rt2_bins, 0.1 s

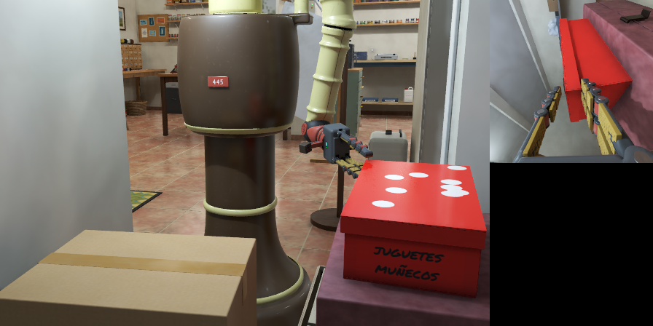R 375 412 707, 85 51 -13, -16 2 -99, 38. Camera 1444 449 943, -93 -28 -22, -28 96 -1

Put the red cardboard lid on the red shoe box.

0 128 128 128 128 128 128 128
